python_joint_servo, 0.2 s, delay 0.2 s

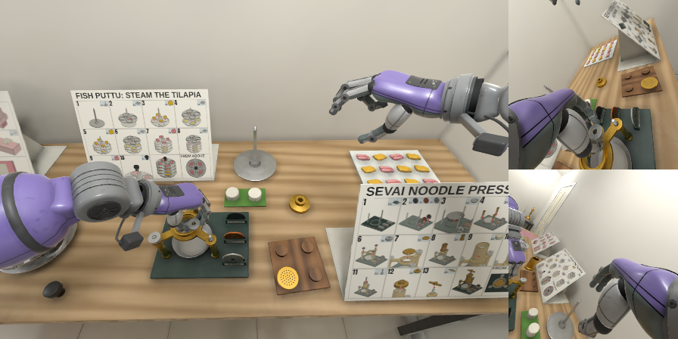R joints 33 59 -10 119 90 -52 -19, 449 -183 362, 32 38 -87, 56 66 50, 60, tips 15 10 124, 24 85 125, 7 85 125, -10 40 66. L joints 54 64 -68 126 54 -48 12, 355 138 153, 0 1 -100, -63 77 0, 20, tips 15 -28 124, 24 -64 125, 6 -62 125, -10 -43 56. Torso joints 527. Base. Head 0 48. Camera 98 0 621, 67 0 -74, 0 -100 0
right.servo_j([0.574, 1.034, -0.171, 2.081, 1.573, -0.900, -0.325])
right.gripper.move(0.060)
right.move_thumb(0.015, 0.010, 0.124)
right.move_index(0.024, 0.085, 0.125)
right.move_middle(0.007, 0.085, 0.125)
right.move_ring(-0.010, 0.040, 0.066)
left.servo_j([0.935, 1.118, -1.192, 2.206, 0.945, -0.840, 0.215])
left.gripper.move(0.020)
left.move_thumb(0.015, -0.028, 0.124)
left.move_index(0.024, -0.064, 0.125)
left.move_middle(0.006, -0.062, 0.125)
left.move_ring(-0.010, -0.043, 0.056)
torso.move(0.527)
base.move(0.000, 0.000, 0.000)
head.move(-0.001, 0.838)

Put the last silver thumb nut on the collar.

right.gripper.move(0.059)
left.servo_j([0.947, 1.046, -1.234, 2.211, 0.992, -0.851, 0.082])
left.gripper.move(0.005)
left.move_thumb(0.017, -0.042, 0.121)
left.move_index(0.023, -0.058, 0.123)
left.move_middle(0.006, -0.056, 0.122)
left.move_ring(-0.010, -0.043, 0.055)
head.move(-0.001, 0.837)
